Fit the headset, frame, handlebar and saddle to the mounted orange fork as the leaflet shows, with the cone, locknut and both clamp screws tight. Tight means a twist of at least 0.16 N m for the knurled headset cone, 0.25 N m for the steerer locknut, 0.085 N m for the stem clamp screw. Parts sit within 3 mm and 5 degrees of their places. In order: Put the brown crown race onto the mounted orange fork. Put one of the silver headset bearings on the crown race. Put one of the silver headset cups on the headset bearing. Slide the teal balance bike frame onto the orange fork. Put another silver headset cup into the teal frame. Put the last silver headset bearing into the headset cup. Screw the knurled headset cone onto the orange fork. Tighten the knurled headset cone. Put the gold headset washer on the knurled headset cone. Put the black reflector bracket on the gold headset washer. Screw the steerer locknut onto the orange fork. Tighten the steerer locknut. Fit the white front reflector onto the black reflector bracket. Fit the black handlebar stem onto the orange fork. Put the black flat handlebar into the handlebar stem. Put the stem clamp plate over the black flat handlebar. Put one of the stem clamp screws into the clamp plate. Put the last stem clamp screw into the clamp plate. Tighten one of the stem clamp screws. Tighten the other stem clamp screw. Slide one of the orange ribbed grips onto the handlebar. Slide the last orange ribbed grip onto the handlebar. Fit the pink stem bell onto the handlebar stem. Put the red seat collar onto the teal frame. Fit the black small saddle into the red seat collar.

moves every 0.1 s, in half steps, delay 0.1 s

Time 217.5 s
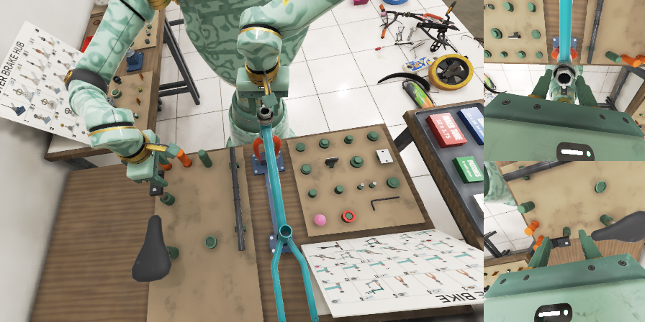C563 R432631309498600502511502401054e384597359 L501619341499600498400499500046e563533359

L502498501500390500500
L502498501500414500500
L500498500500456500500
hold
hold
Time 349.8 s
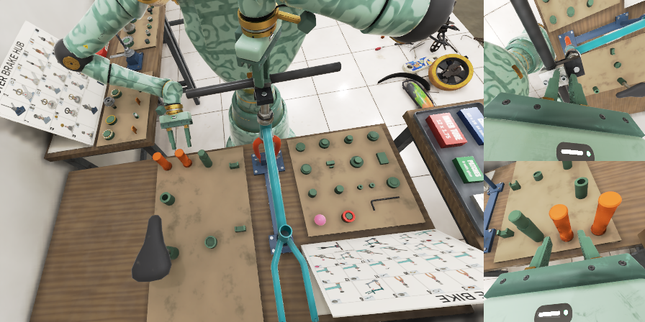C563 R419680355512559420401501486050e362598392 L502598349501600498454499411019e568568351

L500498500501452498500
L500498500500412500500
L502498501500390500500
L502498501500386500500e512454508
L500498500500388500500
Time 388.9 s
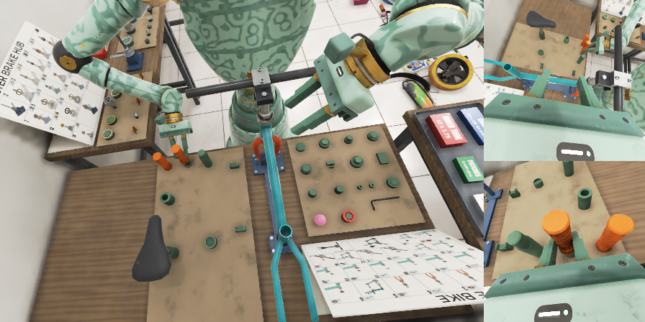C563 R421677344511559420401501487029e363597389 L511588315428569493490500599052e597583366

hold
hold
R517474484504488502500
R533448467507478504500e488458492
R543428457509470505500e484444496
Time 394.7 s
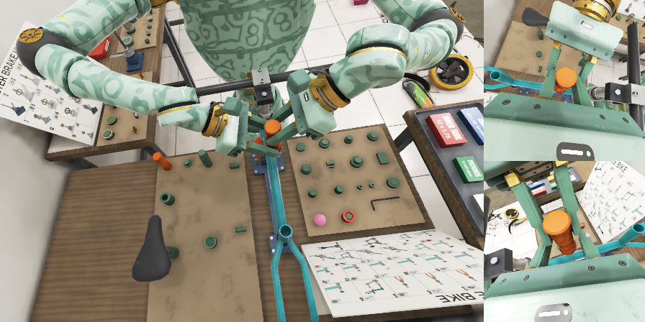C563 R506608316581559498496502400052e395564346 L500599314429570493490500599031e590589363

R453468503 L549448510502498501500
R440460507 L565436514506492501500
R434468506500500504500 L567444519515486501500
R420498501497500519500 L558462519523478503500
R411530501497500532500e466474530 L545484521529470504500
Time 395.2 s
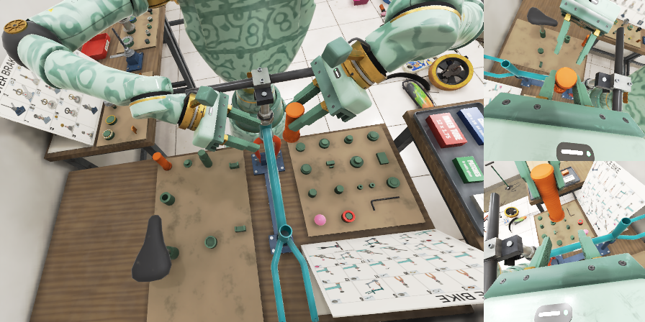C563 R494602316580560497495501400052e386562352 L512588316429570492484495599031e599582367

R415548503497498537500e476472524 L545494526538462504500
R421550504497498537500 L553494532546454506500
R427548502497500537500 L558494535551448506500
R425548502497500537500 L562496537555444506500
R413554502497498541500 L563496539557442507500
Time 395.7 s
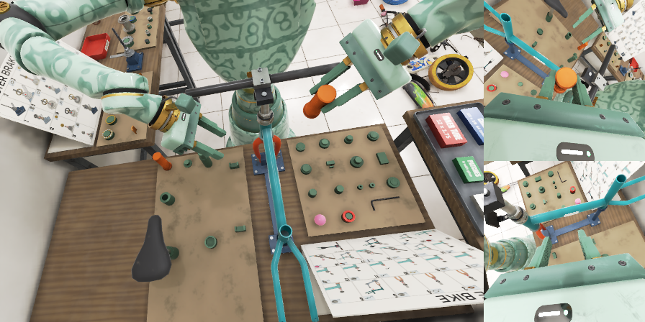C563 R473612317559581495496496400052e379557358 L526586322429569491451461578031e611576377

R400562502496498547500 L564496542558442505500
R393562503497498550500 L562498541557444507500
R390564504498498551500 L562500541557442507500
R392564505498498551500 L559504542557442507500
R393564507497498553500 L558508544558442505500
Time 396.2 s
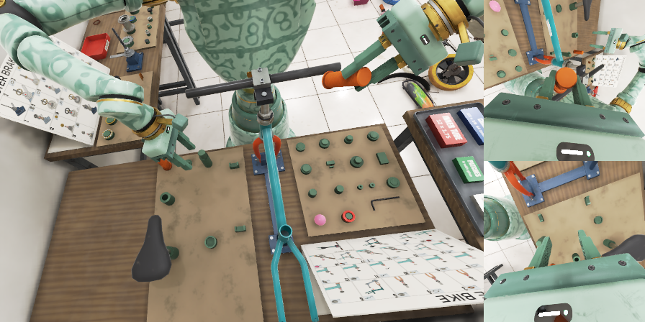C563 R448628317523597493500493400052e376556361 L544586332429570489429431516031e622571394

R392564512497498553500 L557514546560442506500
R397564516500498552500e497526496 L555518546559442508500
R404566524501498550500e499546493 L552522547557444507500
R411568533500498552500e503548490 L547528549557444507500
R429566542501498550500e510548485 L544532550557442507500
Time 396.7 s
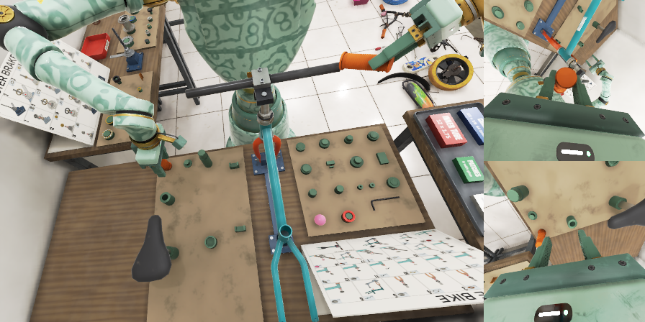C563 R421644320480598492506493400052e375561361 L560591344431571489445438445031e629568413

R452556549500498543500e515550483 L542534549557442507500
R474548554501498537500e523548478 L538536549555444506500
R488540557502498535500e532546474 L534536547555446506500
R499542567503498538500e551552463 L526534541549454505500
R502548575504500540500e561562462 L514530534540462505500
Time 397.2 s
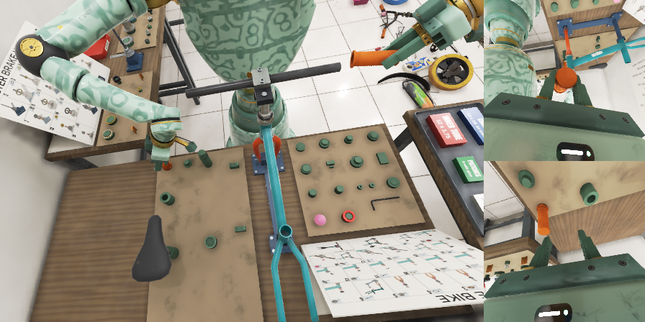C563 R410659333446584493509497400052e380573356 L570601358432572490490477403031e630567432

R491548556502500530500e541564481 L487520520526474502500
R478546534501500519500e511558506 L466510509515484501500
R479530514e493536514 L470504502506494501500
L488500501502498501500
hold
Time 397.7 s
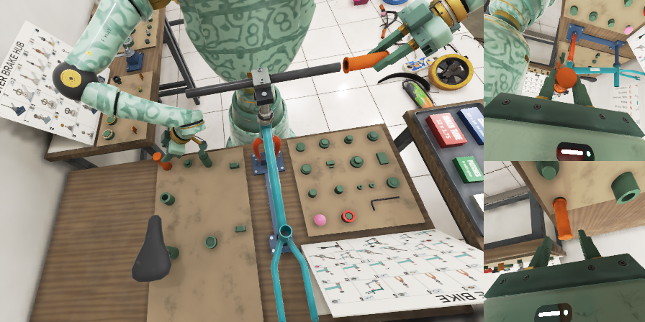C563 R406670345428569494510501400052e387588353 L567606364432573491512499401031e630567435

R502498501
hold
hold
hold
L488498498
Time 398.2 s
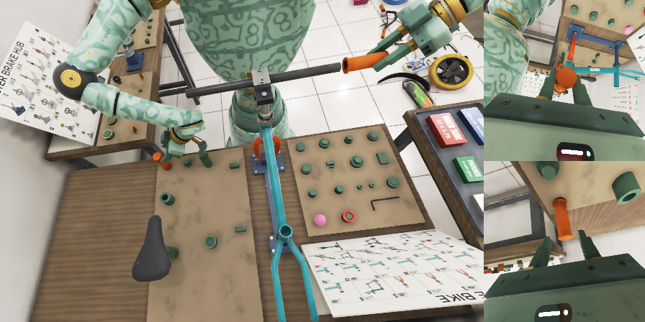C563 R407670345428569494510501400052e387588353 L567606364432572491512499401031e630567435

L475498496
L472500497
L479498498
L489498499
hold
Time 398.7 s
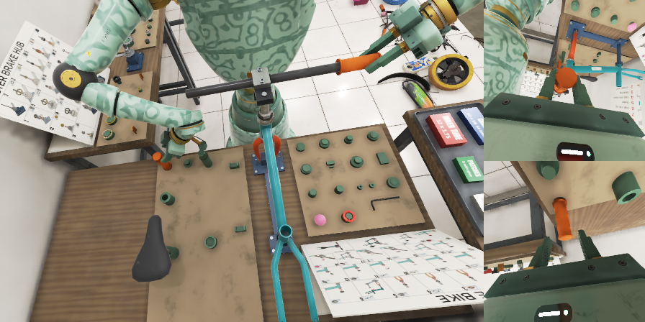C563 R407670345428569494510501400052e387588353 L563606363432573491512499401031e630568432

hold
hold
L474500498
L446500495
L430500491
L429498490
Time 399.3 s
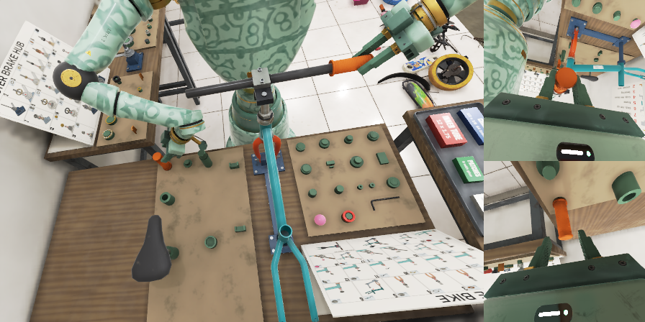C563 R407670345428569494510501400052e387588353 L557606362432573491512499401031e630568428

L438498493
L451498495
L462498496
L471498496
L483498498
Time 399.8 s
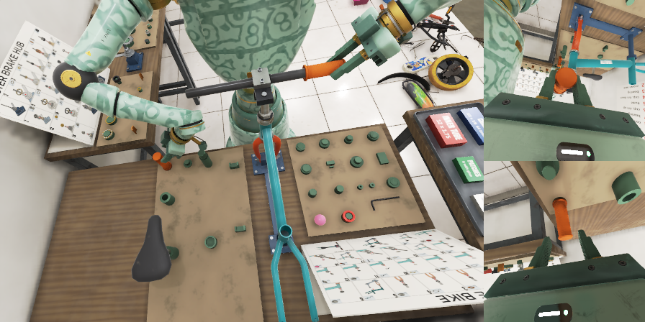C563 R407670345428569494510501400052e387588353 L542606360432573491512499401031e629571416

hold
R496502500
hold
L488500498500500500519
hold
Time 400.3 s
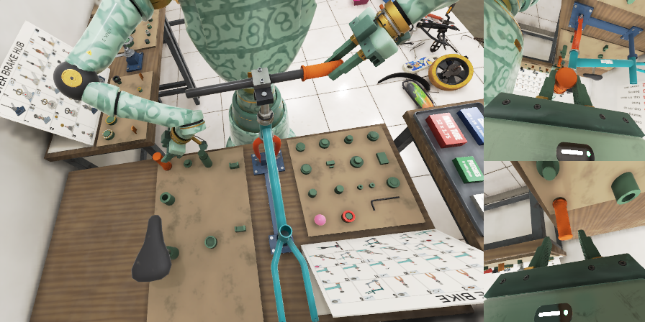C563 R407670345428569494510501400052e387588353 L542606360432573491512499401031e629571415

hold
hold
hold
hold
L499498502
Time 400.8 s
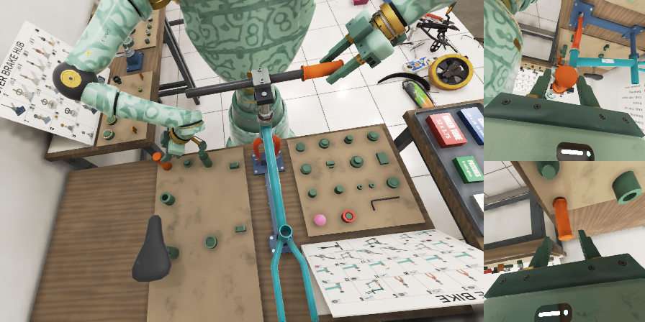C563 R407670345428569494510501400052e387588353 L540606360432573491512499401050e629571413

hold
hold
R487512500 L521480504
R471528499 L540462505
R465532498 L550460503493508496500
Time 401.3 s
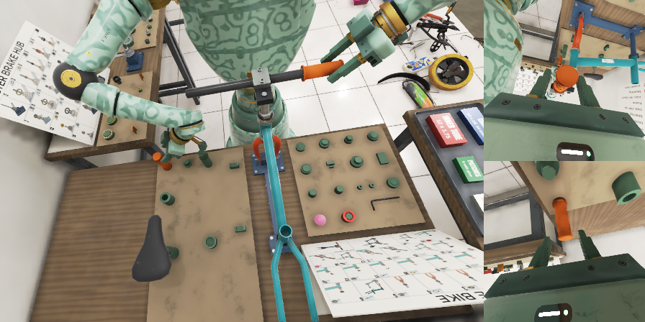C563 R406671345428569494510501400052e386588354 L541605360432573491512499401050e629571415

R468530497 L551472497485516490500
R472528497 L548492491476526481500
R476524499500498500460 L541510485472532476500
R485514499500498500460 L544520480464542470500
R496504500500500500463 L550526477459550465500
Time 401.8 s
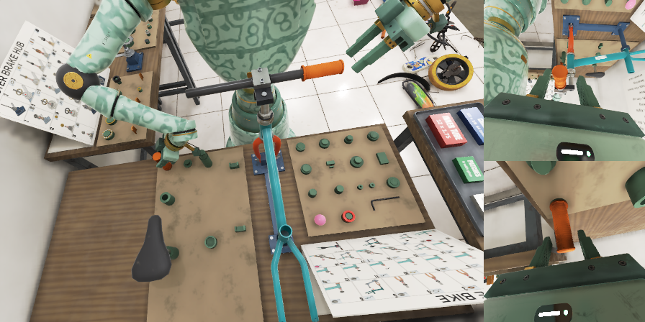C563 R398679344428569494510502401037e383592358 L554600358439579490494483402050e630568420

L554528474461556462500
R498502499 L553528471464558461500
L550528469467560460500
L543530468469562459500
L539534464474562459500e493502465
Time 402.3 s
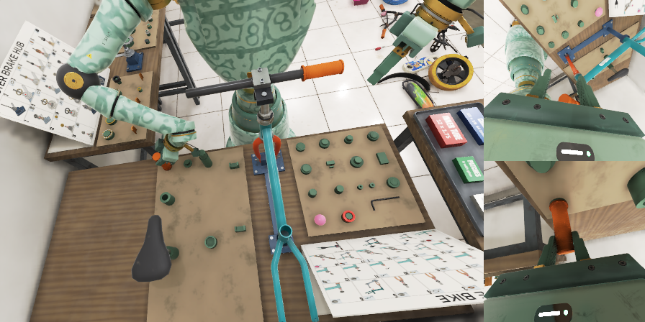C563 R397679344428569494510502401030e383592358 L568606350461591486440463429050e629569415

L533534458476564458500
L523532456481564459500
L513532457486560461500
L506528463491552466500
L502522470492542471500
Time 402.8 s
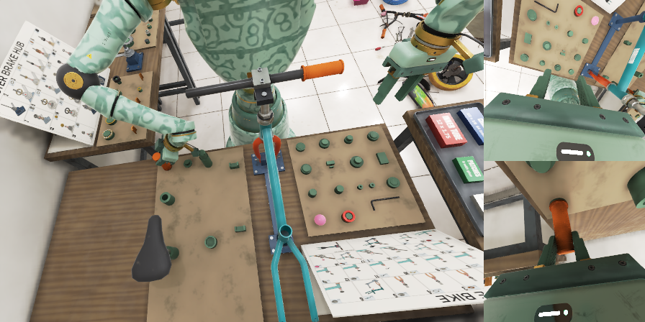C563 R397679344428569494510502401030e383592358 L574614339486598483403483481050e626571404

L499514479494528481500
L500510487498518487500
L499504493499510493500
L499500497
hold
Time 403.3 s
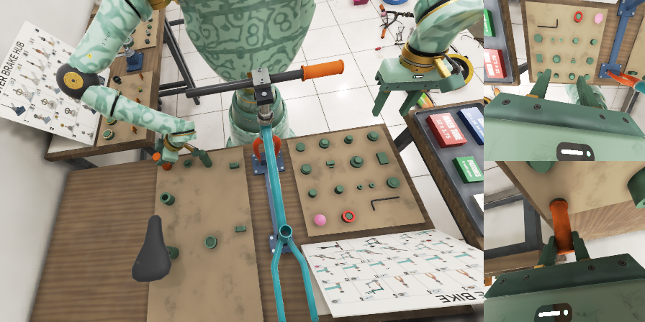C563 R397679344428569494510502401030e383592358 L574618333498598481400499507050e624573397

hold
R497486501
R497468501
R500448500
R500442500
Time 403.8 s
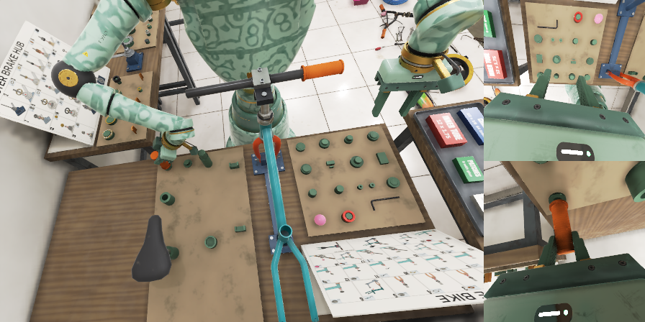C563 R397675344428569494510502401030e381590359 L574618333498598481400499507050e624573397

R500460500
hold
R499498502
hold
R502496501499500497500 L497504496498500499500
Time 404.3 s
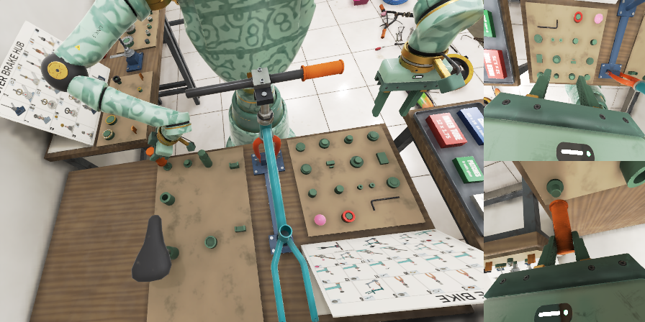C563 R397669344428569494510502401030e379586359 L574618333498598481400499507050e624573397

R509488500501500489500 L488522480496498500500
R517476502503500477500 L475544462491496500500
R526462502505500464500 L466560448489496499500
R531452505506500454500 L462566444488494498500
R534452504505500451500 L462562447487494500500
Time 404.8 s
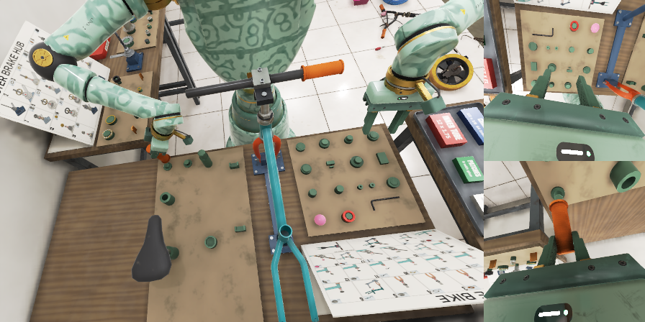C563 R401663344443582496511502401030e373582365 L569628324499597475400500504050e620578391

R532456503505500455500 L465554450488496501500
R529460501505500460500 L467552451489496499500
R526462502505500464500 L467552451489496499500
R529458504504500462500 L466558448488494501500
R533454506504500457500 L467560447487494500500
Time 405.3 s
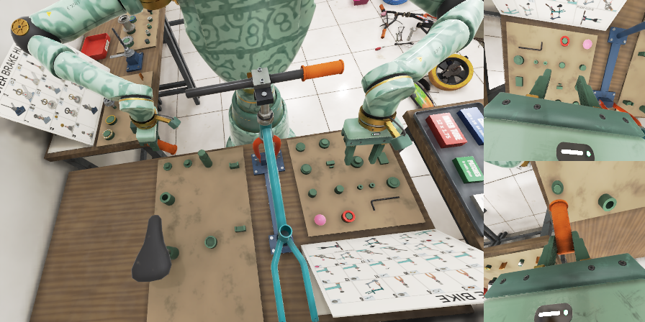C563 R409651345477597500512503401030e362575379 L560642311501594467400501499050e612588381

R531456505505500460500 L468556449487496500500
R525462504504500466500 L468550454488496501500
R528456503506500463500 L466554453488496501500
R530450502506500458500 L465558450487494500500
R529454501505502460500 L464558448487494500500
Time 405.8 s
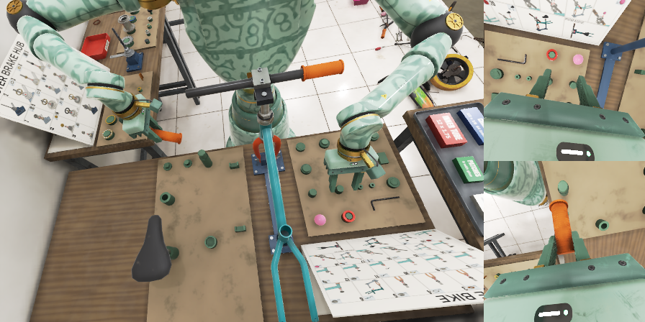C563 R417640346512599504513502401030e357571391 L552657298503591458400501495050e601598374

R526458502503502463500 L462558447488496501500
R528456503504500462500 L463564445488496501500
R529450504506500458500 L464570448487496500500
R529450504505500460500 L473570461489496499500e439526487
R528452503505500464500 L485560481
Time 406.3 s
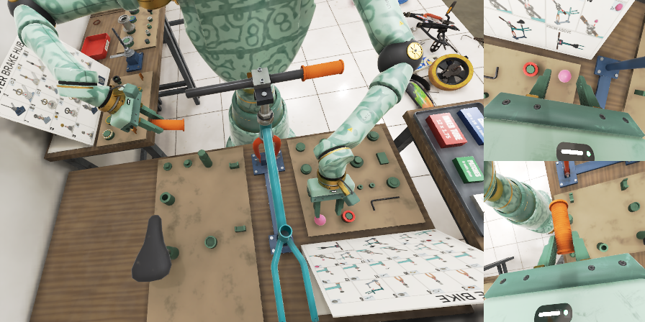C563 R424627347546588508513502401030e355570400 L542674284505586450400500490050e584608368

R525448504504498466500 L497534494
R522442505503500468500 L500512500497500501500
R516440504503500477500
R508444502502500488500
R504464502501500494500
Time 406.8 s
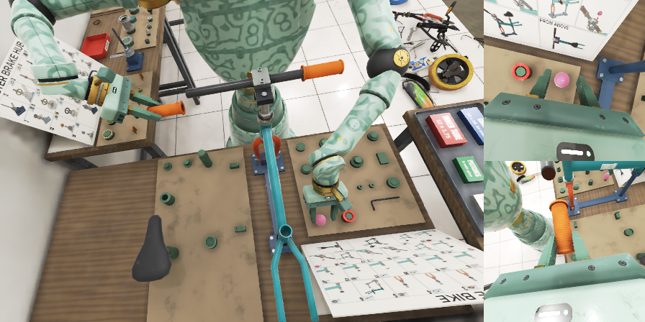C563 R429613347567573510514501401030e354569404 L541680283505585448401500489050e578611367

hold
hold
hold
hold
R509482500500498500500
R518464500
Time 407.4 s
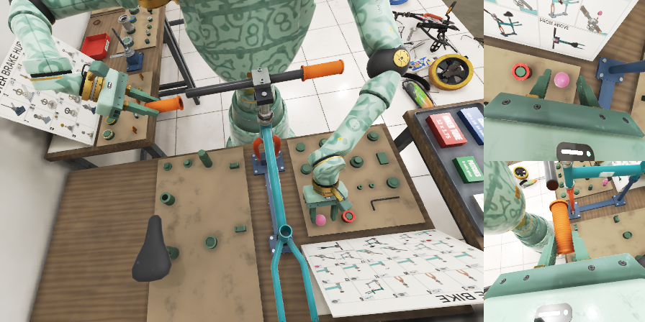C563 R430610347568572510513501401029e354569404 L542680283505585448401500489050e578611367

R524464501
R526476502
R527488505
R523494503
R514498503
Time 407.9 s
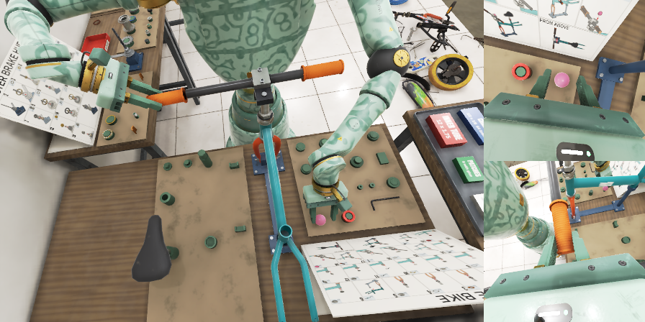C563 R435604348568572511514501401029e355568400 L542680283505585448401500489050e578611367

hold
hold
hold
R505498503 L502500501
R502498505
R503500504
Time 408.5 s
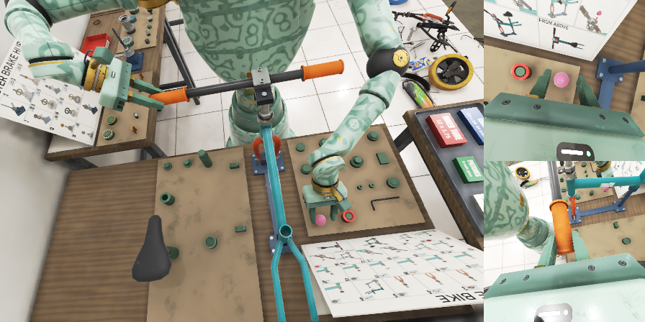C563 R436604348568573511515501401029e355568400 L541680283505585448401500490050e578611367

R502502501
R502502496
R501502494
R499498493
R499496493
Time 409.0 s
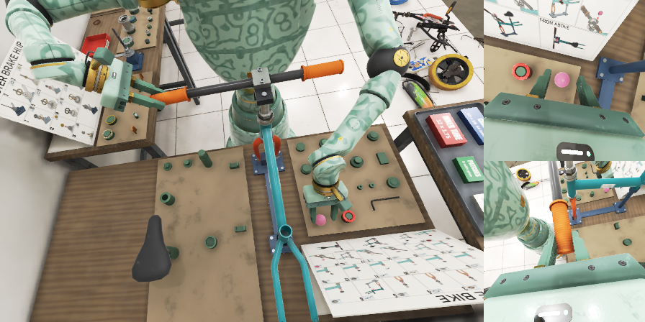C563 R437604348569572512515502401029e355568400 L542680283505585448401500489050e578611367

R498494495
R499492497
R498492499
R499494502
R498496504
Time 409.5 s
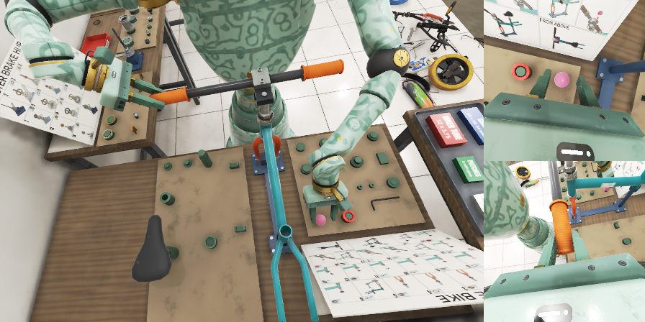C563 R437603348567573512515502401029e355568399 L542680283505585448401500489050e578611367

R500498504
R501500503
R502500501
R504498497
R504498497
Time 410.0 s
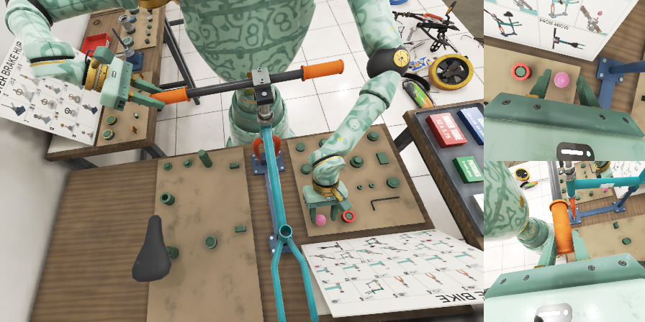C563 R437604348568572511514501401029e355568400 L542680283505585448401500489050e578611367

R504498497
hold
R503498499
hold
R506498501
R528498503
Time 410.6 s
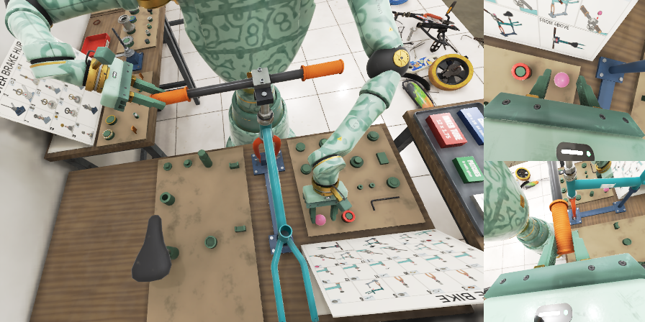C563 R437604348568572511515502401029e355568399 L541680283505585448401500490050e578611367

R552496504
R569498506
R572498508e511492452
R564498506
R551498506
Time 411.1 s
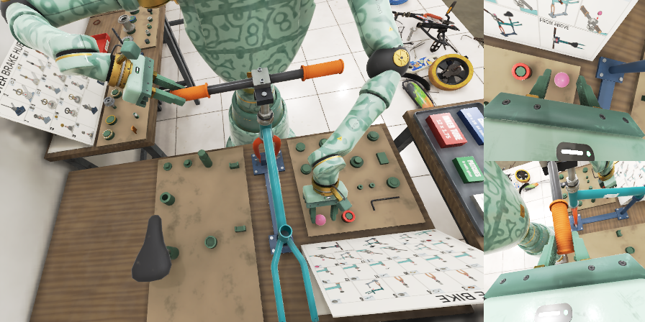C563 R451603350568573511514502401029e357568391 L541680283505585448401500489050e578611367

R540498505
R531498505
R519498503
hold
hold
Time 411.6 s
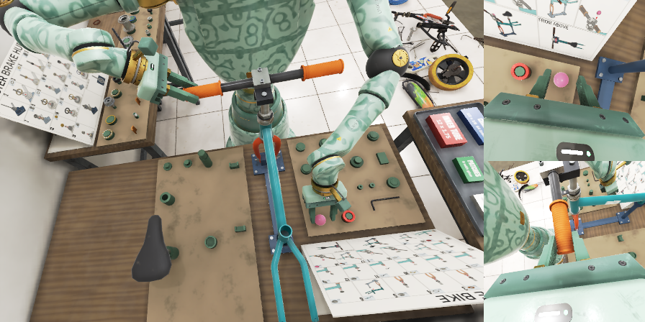C563 R458603351568573511514501401029e359567384 L541680283505585448401500490050e578611367

hold
R511498501501500498521
hold
hold
hold
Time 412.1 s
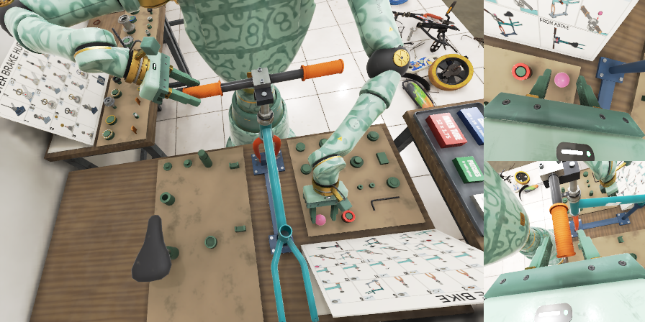C563 R460603351568573511514502401050e360567383 L542680283505585448401499489050e578611367

hold
hold
hold
hold
hold
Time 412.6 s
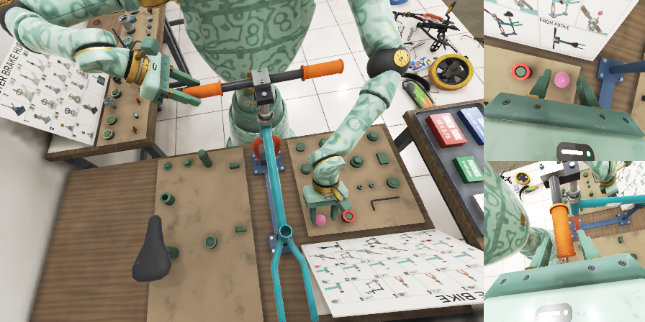C563 R460603351568572511514502401050e360567383 L542680283505585448401500489050e578611367

hold
R480480499 L500522500
R461460493 L501544498
R444452478498502499500 L500548500
R439454461499506497500 L500538500
R438462441500512496500 L500522500
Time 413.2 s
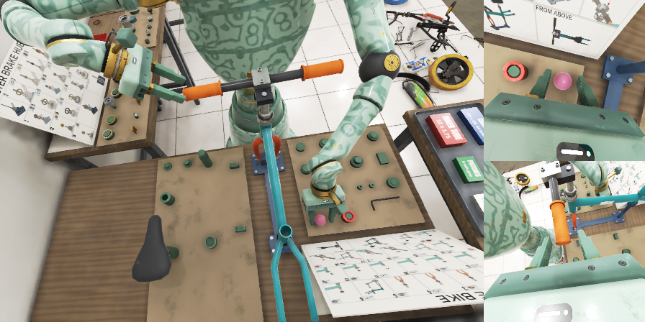C563 R451596347569572510513501401050e358566388 L542688282505585448401500490050e574613367

R441470427498514495495
R446476427498514495500
R451480434498514495500
R447478425498516495500
R441476418498518495500
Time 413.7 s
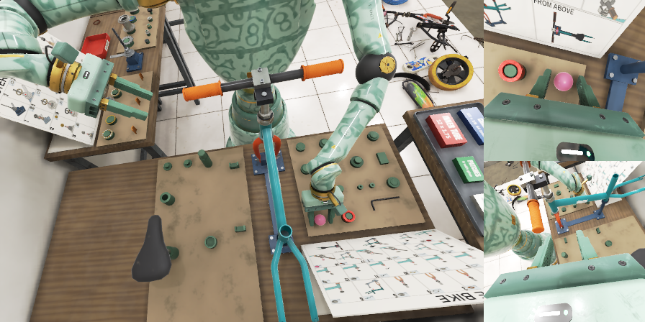C563 R436589330573568501501500400045e357566390 L542690282505585448401500489050e573614368

R434474410497518494500
R433476411497518492500e509490473
R432480413497518492500
R432482415497518492500e517502464
R434494423499518493500e518518462
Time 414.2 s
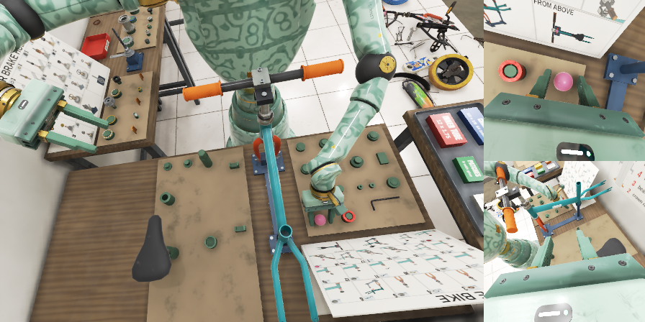C563 R419583307577563488485499401045e360564384 L542690282505585448401500490050e572614368

R441510436499516493500e515526472
R447536454497516492500
R454560476497518492500
R466580500498520490500
R480590521498518490500
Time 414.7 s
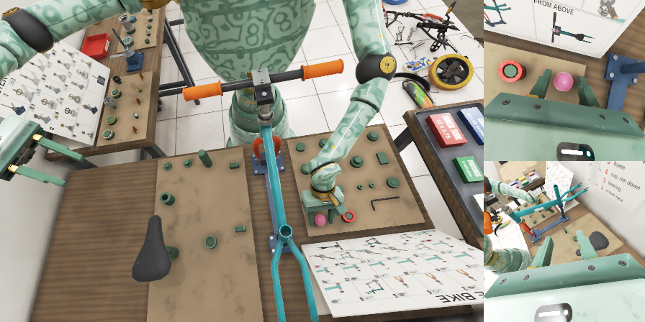C563 R405591294579557476471500404045e362570379 L542690282505585448401500490050e573614368

R491580531499514493500e479524554
R496562529498510495500e485522542
R499534515499506497500
R500510504
hold
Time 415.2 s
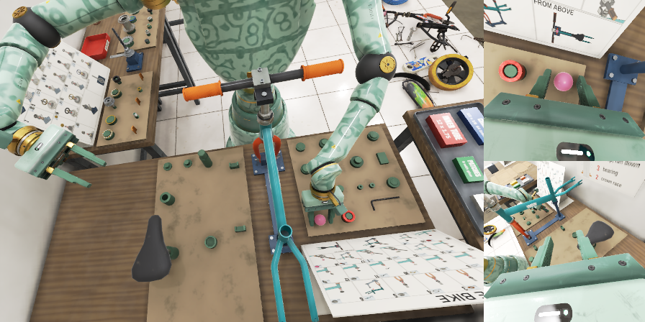C563 R403607299579552468462501408045e358575390 L542690282505585448401500489050e573614368

hold
L500498500500500500460
L500498500500500500460
L500498500500500500460
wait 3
L500482500
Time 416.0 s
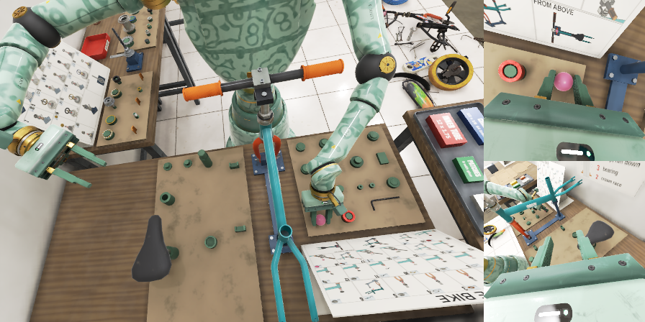C563 R403607299579552468462501407045e358575390 L542690282505585448401500490034e572614368

L500464500
L502450501
L501450503
L501466503
L500486500
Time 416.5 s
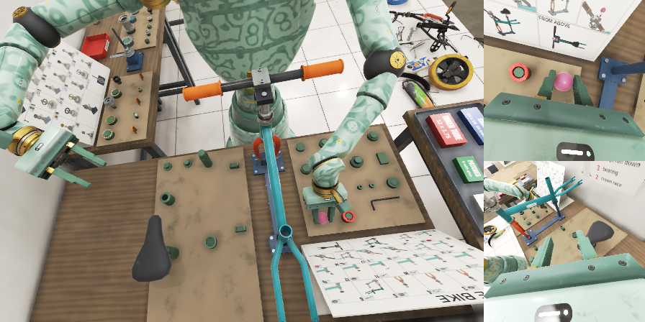C563 R403607299579552468462501407045e358575390 L541681282505585448401499490034e577611368

hold
hold
L494466512e519486499
L486432527e537476499
L482408535
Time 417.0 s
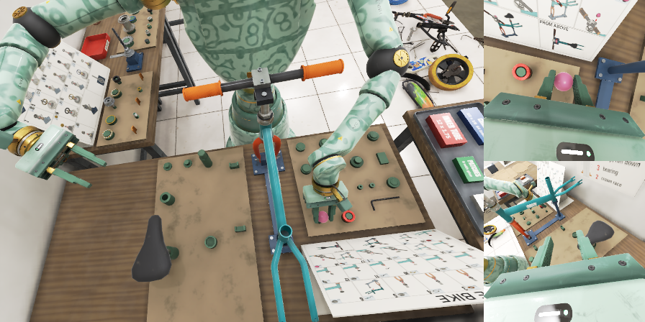C563 R403607299579552468462501407045e358575390 L541677283505585448401500490034e579610367

L479400541
L476396542
L475394543
L473394543e516456486
L473394543
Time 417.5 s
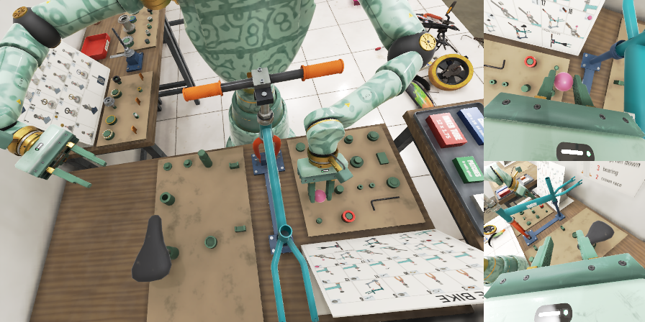C563 R403607299579552468462501407045e358575390 L535652293505585447401499490034e589603367

L472394544503500499500
L471398548
L467396550
L463402553
L459406558
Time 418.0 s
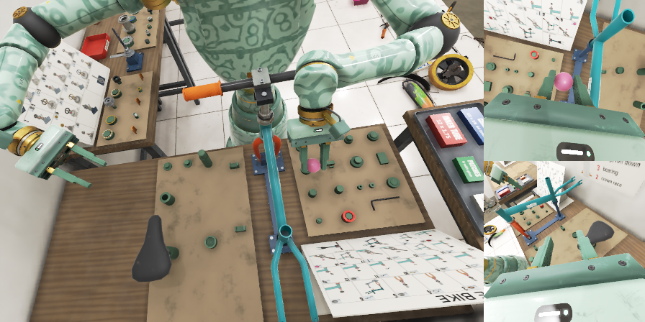C563 R403607299579552468462501407045e358575390 L528625305505585448401499490034e590589363

L458414559
L461426554
L462438552
L455442560
L446440569
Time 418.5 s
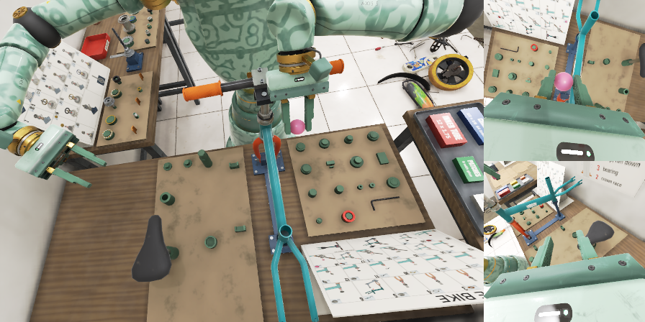C563 R403607299579552468462501407045e358575390 L517604319505585448401500490034e585570357

L441438575
L440444577e441410496
L453476561e447446497
L466506543e458482494
L484514523e478498495
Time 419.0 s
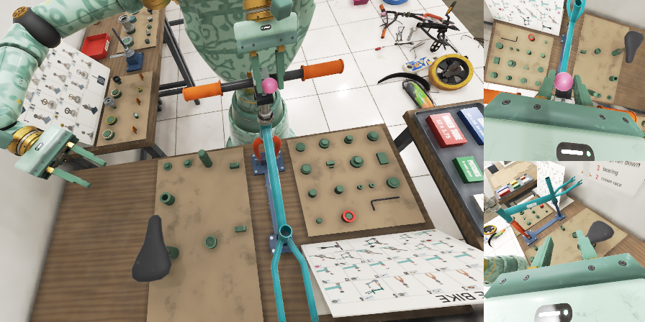C563 R403607300579552468462501407045e358575390 L503591337505585448401500490034e571548355

Le492502498
hold
hold
hold
L500500500
